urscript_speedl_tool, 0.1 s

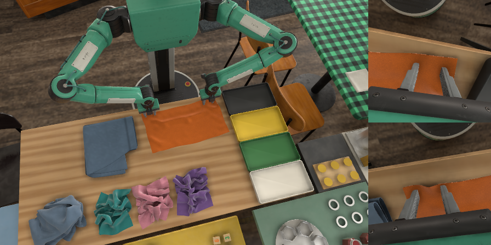R -151 1279 623, 0 100 0, 97 0 25, 42. L 182 1279 708, 0 100 0, 97 0 25, 42. Base. Camera 1293, 3 91 41, 100 -3 0

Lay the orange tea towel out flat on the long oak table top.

speedl(in_tool([-0.041, 0.018, -0.124, 0.02, -0.12, 0.00]), a=5) # right
rq_move(158) # right
speedl(in_tool([-0.036, -0.017, -0.131, 0.01, -0.11, 0.00]), a=5) # left
rq_move(159) # left
set_base([0.000, 0.000, 0.00])
